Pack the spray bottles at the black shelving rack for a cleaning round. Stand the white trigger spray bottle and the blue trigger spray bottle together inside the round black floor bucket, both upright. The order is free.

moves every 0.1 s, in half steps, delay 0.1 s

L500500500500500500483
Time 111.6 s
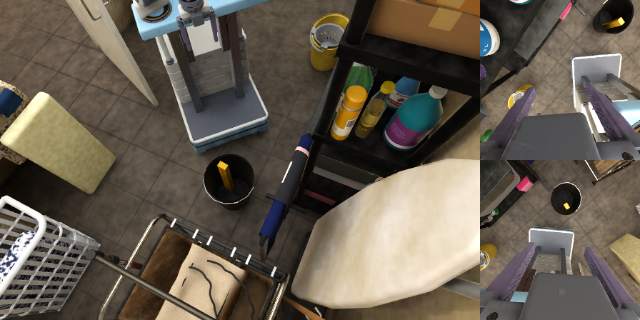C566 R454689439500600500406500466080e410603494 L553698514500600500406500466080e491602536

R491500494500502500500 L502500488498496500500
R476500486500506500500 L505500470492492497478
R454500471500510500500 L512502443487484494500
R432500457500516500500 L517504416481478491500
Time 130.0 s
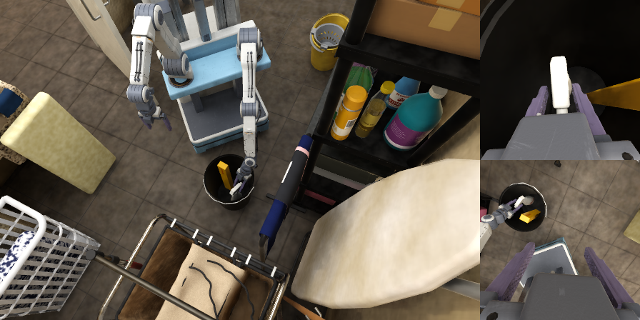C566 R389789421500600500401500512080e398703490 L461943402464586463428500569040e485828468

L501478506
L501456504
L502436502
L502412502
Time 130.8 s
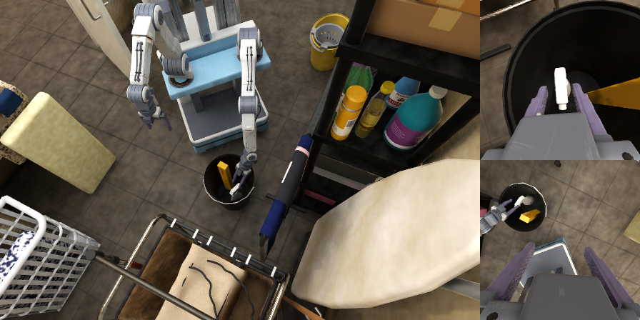C566 R389789421500600500401500512080e398703490 L461920403464585462428500569040e485799456

L504354509500502500504
L511356516
L518358522502502500503
L527360529502500500500
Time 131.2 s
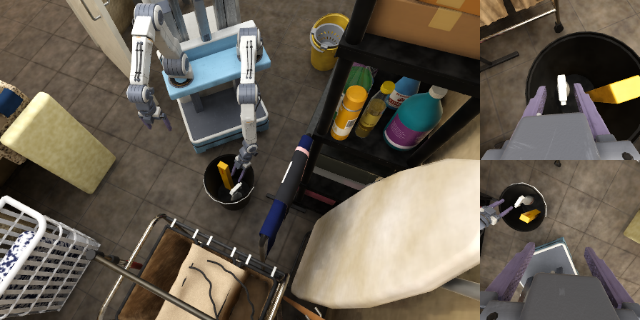C566 R389789421500600500401500512080e398703490 L463898405464585462428501569043e486775456

L532360534
L536362539
L536362539
L536362539
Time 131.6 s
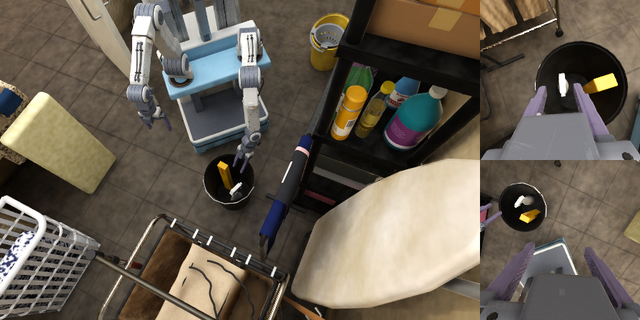C566 R389789421500600500401500512080e398703490 L468876410464586462428500569043e489753461

L536362539500500500504
L536362539
L536364539
L534370537
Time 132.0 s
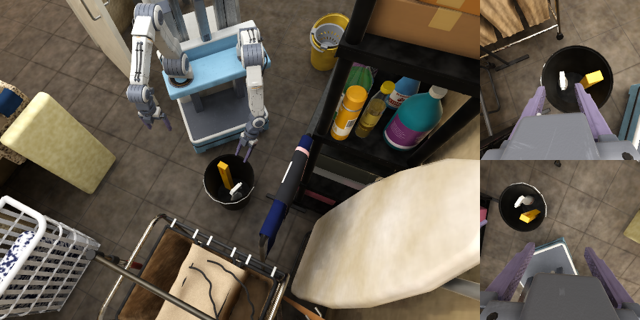C566 R389789421500600500401500512080e398703490 L473856415465585462428501569047e492738469

L532380534502502500500
L527400529
L522424522502500500504
L514452513
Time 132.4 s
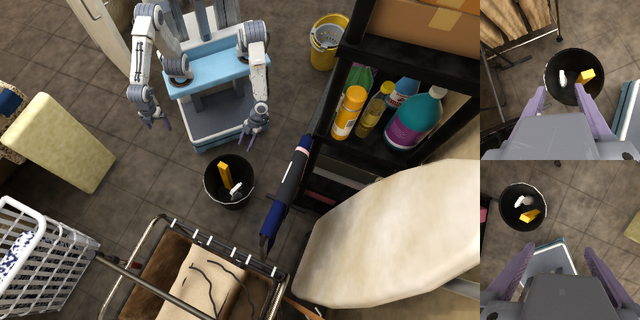C566 R389789421500600500401500512080e398703490 L478837421464586463428500569050e495721485

L507476507
L504492503500500500497
hold
L500500500
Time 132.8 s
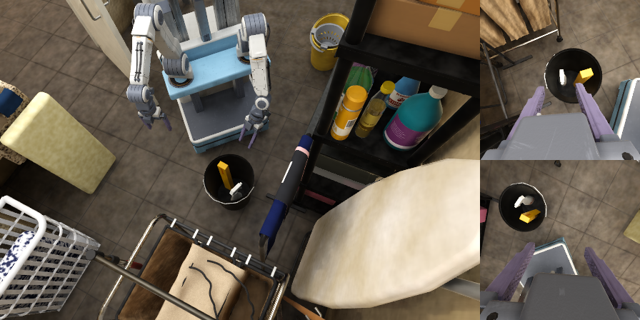C566 R389789421500600500401500512080e398703490 L479834422464586463428500569048e495719488

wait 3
R500496500 L500496500
R500486500e500488502 L500486500e500488500
R500470500e500470502 L500470500e500472500
R500452502e500454502 L500452500e500454500
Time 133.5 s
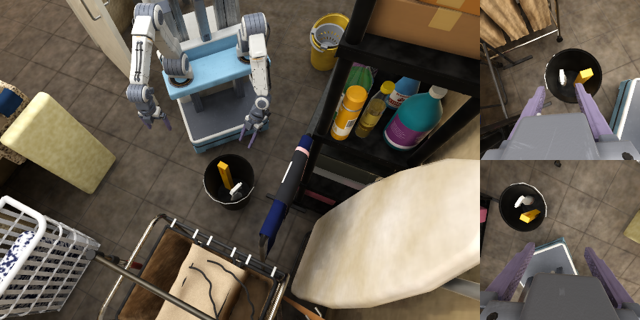C566 R389788421500600500401500512080e398703490 L479833422464586463428500569048e495719488

R500436502e501444504 L500436500e499442504
R500430500e501442504 L500430500e499436508
R500432500e502442502 L500432500e499438506
R500440500e500442500 L500440500e500442502
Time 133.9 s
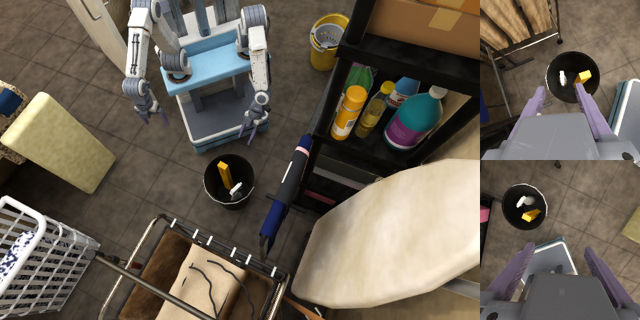C566 R389779421500600500401500512080e398695491 L479823422464586463428500569048e495711488

R500442500e500442500 L500442500e500442500
R500444500e500442500 L500444500e500444498
R500442500e500442500 L500442500e500442500
R500444500e500442500 L500442500e500444498
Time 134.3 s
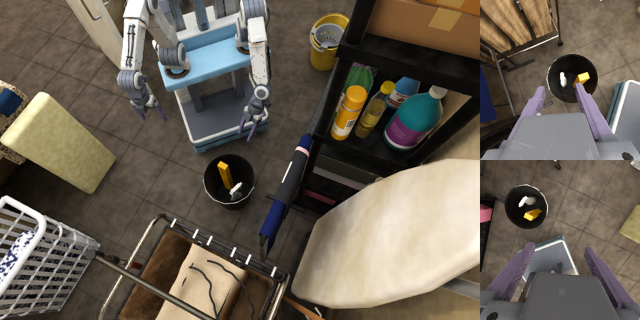C566 R389768421500600500401500512080e398684491 L479813422464586463428500569048e495699489

R500444500e500442500 L500444500e500444498
R500452500e500442498 L500450500e501448494
R500466500e500452498 L500466500e502460490
hold
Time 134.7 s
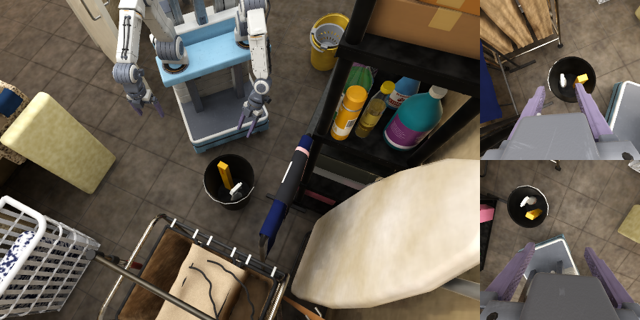C566 R389760421500600500401500512080e398675491 L479805422464586463428500569048e495691488

hold
hold
hold
L512482502500494502515
L528466505497488504529
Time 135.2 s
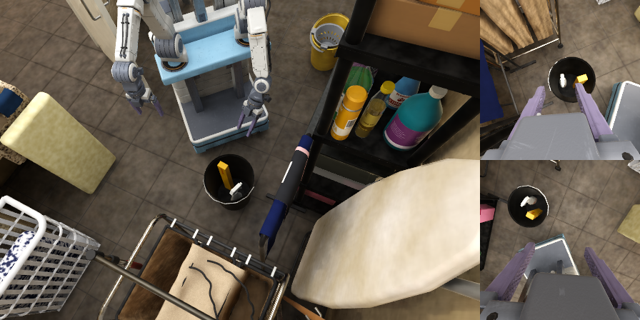C566 R389760421500600500401500512080e398674490 L479804422464586463428500569048e495689488

L549440511493476505500
L565420514489468506503
L578404516486460508500
L588392518486456510500
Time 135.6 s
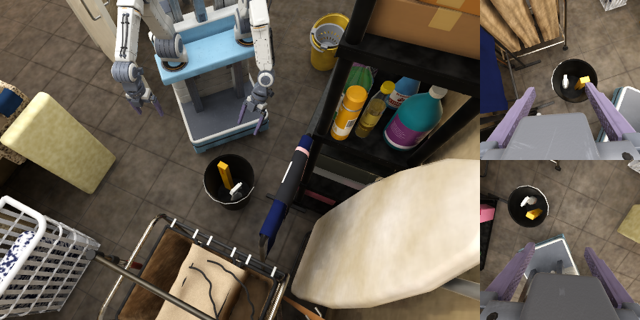C566 R389759421500600500401500512080e398674490 L487795423467583455420501560080e497683498

L596386519484452509500
L598384522484452509500
L600384522482452507500
L600384522483452505500
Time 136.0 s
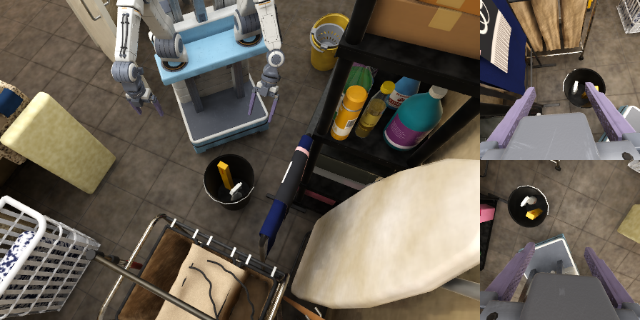C566 R389759421500600500401500512080e398674490 L501777426476577441407500537080e496676515

L600384522481450505500
L602382522481450503500
L601382524481450503500
L603382525482452501500
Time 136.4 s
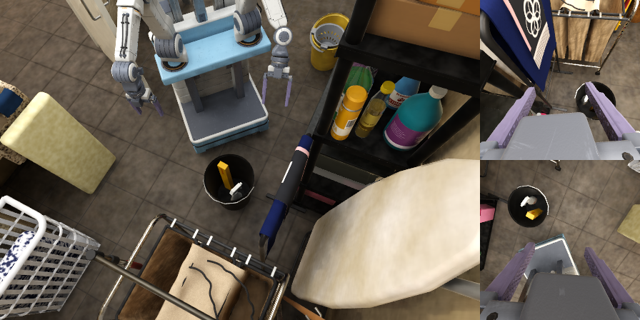C566 R389759421500600500401500512080e398674490 L517759430492570429401500511080e492673529

L603382525482452499500
L603382525482450497500
L603382527480450496500
L603380527481450494500
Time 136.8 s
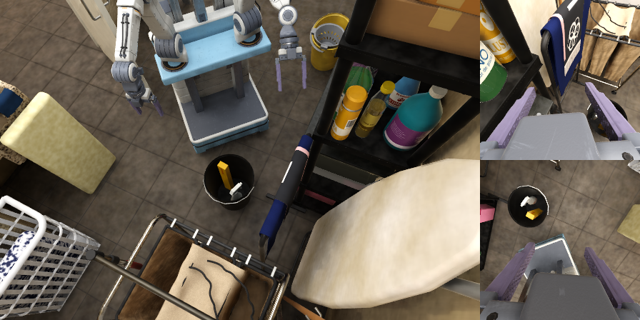C566 R389759421500600500401500512080e398674490 L533740434512563423401500485080e486672539

L605380527481450494500
L605380527481450493500
L607382527481450491500
L609382526483450491500
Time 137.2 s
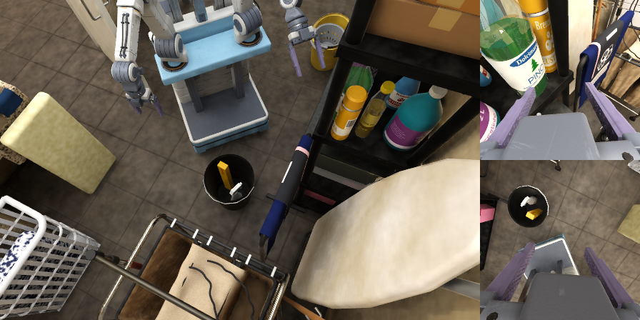C566 R389759421500600500401500512080e398674490 L550722438535554423409500459080e482672543

L611382524484450489500
L616386521484450489500
L622396512484452487500
L628406503486452487500
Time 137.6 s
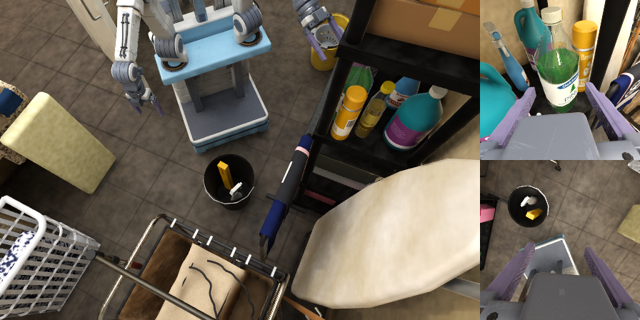C566 R389759421500600500401500512080e398674490 L567704442557545431423501437080e484672541

L634426490488456488500
L636442476490458488500
L639468464492462490500
L638488456494464491500
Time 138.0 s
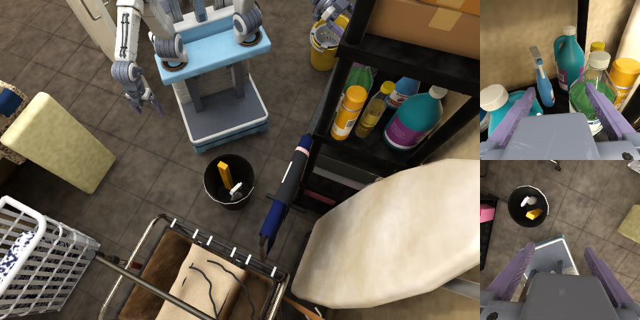C566 R389759421500600500401500512080e398674490 L588692440574538444440500420080e494673529

L630510454495468493500
L618522456497472493500
L596528464497478495500
L572528474498482498500
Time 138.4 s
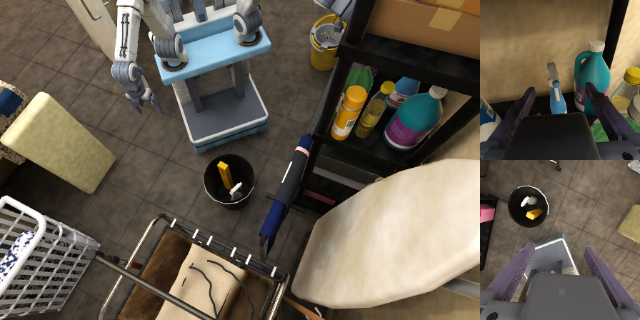C566 R389759421500600500401500512080e398674490 L606692433583534455453500412080e505677517

L545520486
hold
hold
hold
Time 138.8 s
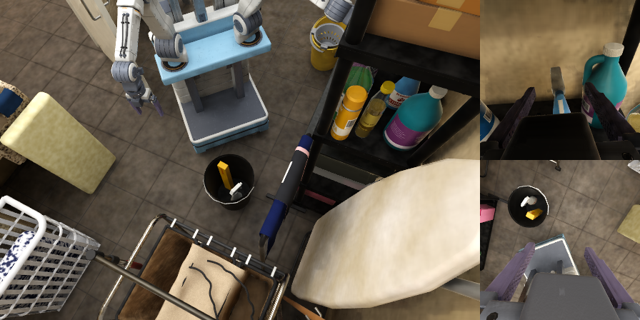C566 R389759421500600500401500512080e398674490 L615696430586533462460500409080e512681509

hold
hold
L509506497500498500481
L519510493500494498468
L534520490498490498500
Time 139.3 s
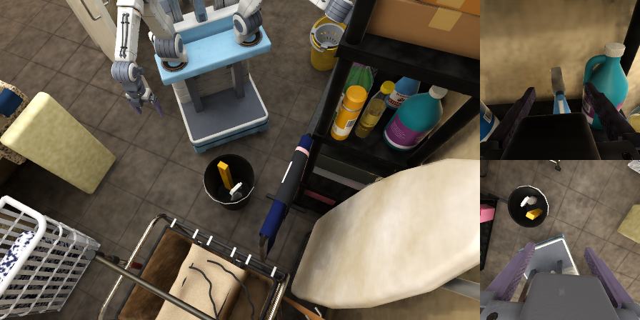C566 R389759421500600500401500512080e398674490 L616696430586533462460500408059e513682508

L545524488498488498500
L551530485498486498500
L554532483498486498500
L552528483500488498500
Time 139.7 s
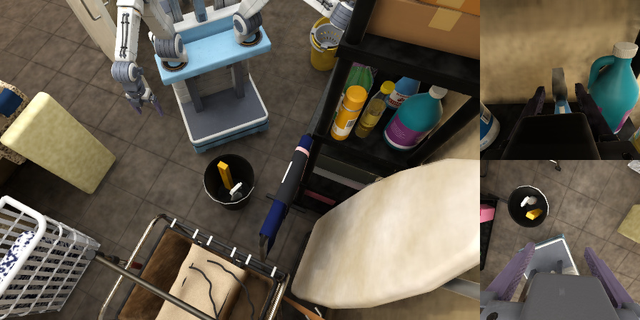C566 R389759421500600500401500512080e398674490 L621699428589532467465500406048e516685504

L550522485500492498500
L541512489
L532506492
L519502493
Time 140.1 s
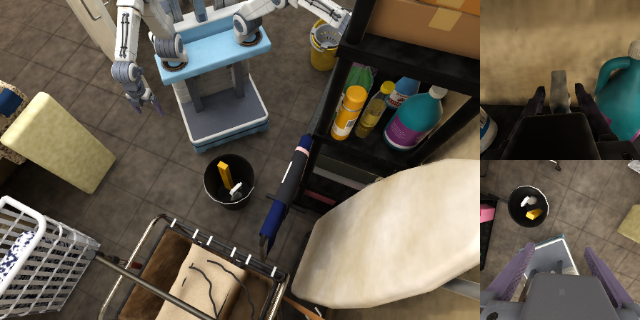C566 R389759421500600500401500512080e398674490 L630704426591531472470500404048e524693497

hold
hold
L500500500500500500460
L500500500500500500460
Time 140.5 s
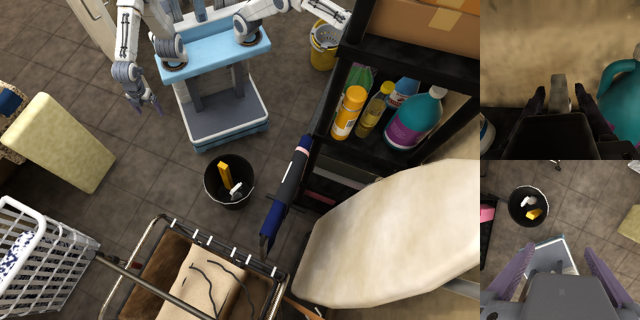C566 R389759421500600500401500512080e398674490 L632704425591531472470500404042e525694496

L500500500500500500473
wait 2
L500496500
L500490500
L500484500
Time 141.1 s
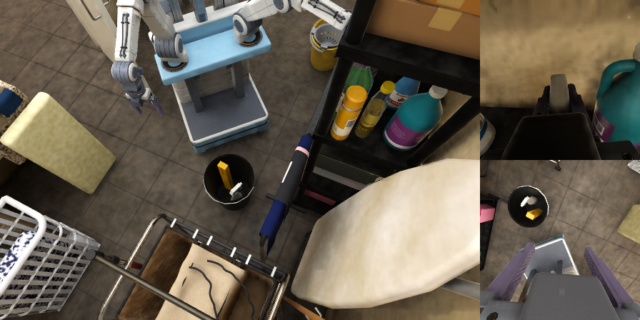C566 R389759421500600500401500512080e398674490 L632704425591531472470500404024e525694496

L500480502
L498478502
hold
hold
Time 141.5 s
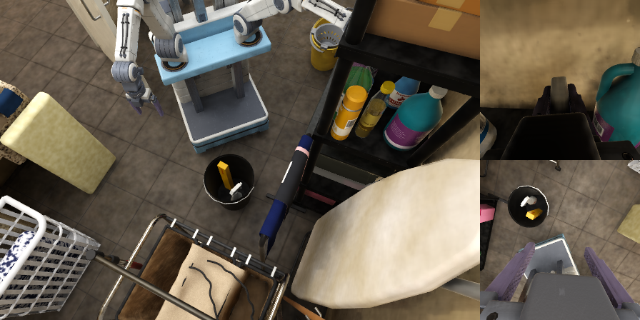C566 R389759421500600500401500512080e398674490 L632701425591531472470500404024e525695496

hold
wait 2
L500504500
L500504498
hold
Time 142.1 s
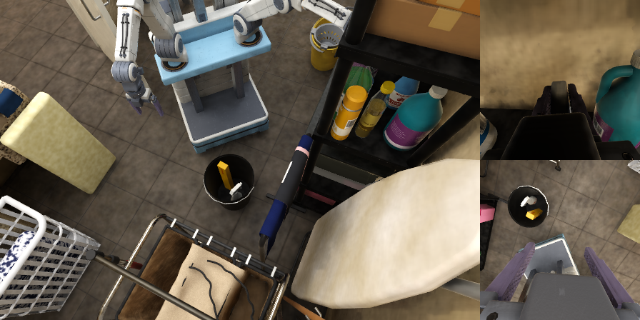C566 R389759421500600500401500512080e398674490 L632701425591531472470500404026e525695496

hold
hold
hold
L500494500
L498490502
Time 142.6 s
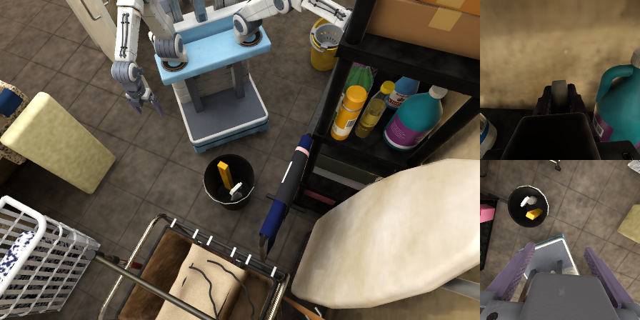C566 R389759421500600500401500512080e398674490 L632701425591531472470500404024e525695496

L498484502
L495480503
hold
L498484502
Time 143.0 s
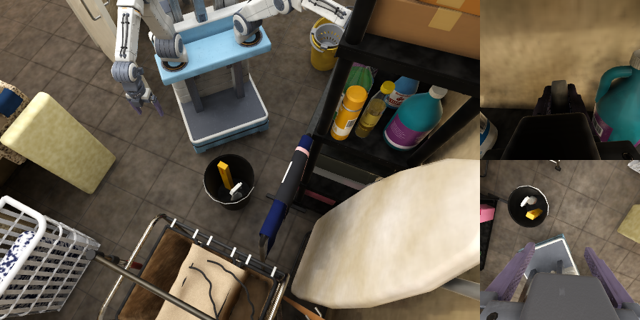C566 R389759421500600500401500512080e398674490 L631700425591532472470501404024e525695496

hold
hold
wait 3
L498494502
L500492502
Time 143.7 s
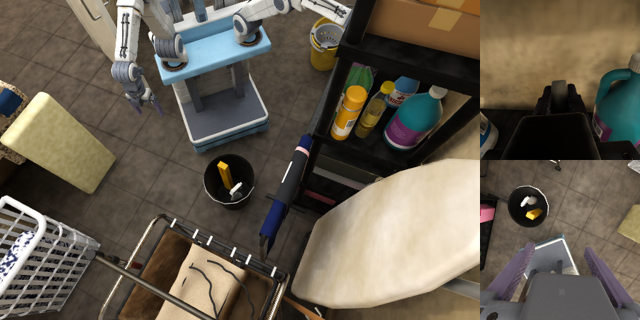C566 R389759421500600500401500512080e398674490 L631699425591531472470500405024e525695496

hold
L500492502
hold
hold
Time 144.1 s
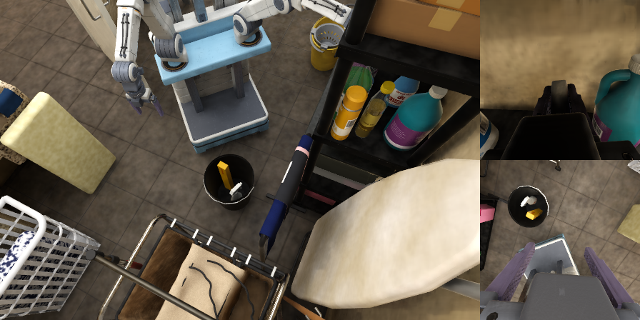C566 R389759421500600500401500512080e398674490 L631698425591531472470500404024e525695496

L485496505
L468496510
L442494518
L420492526500502500500
L398488535
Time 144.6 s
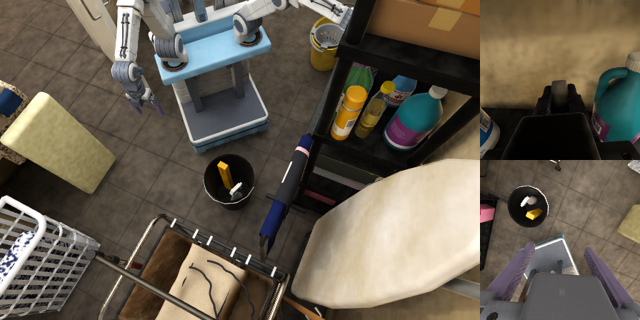C566 R389759421500600500401500512080e398674490 L626698427591531472470501405024e519689500

L387488539
L383490540
L389494539
L400500537
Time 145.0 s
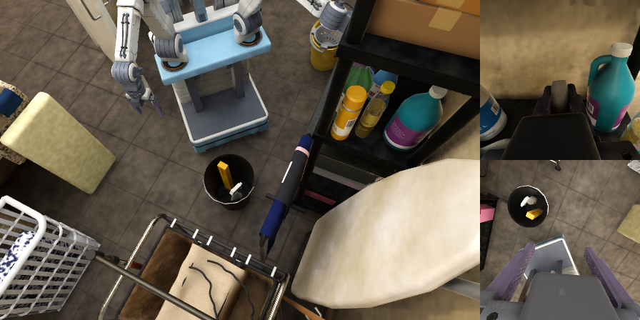C566 R389759421500600500401500512080e398674490 L609697432590531471469501405024e506679511

L412502535
L423506533
L429506532
L434506529500498500500
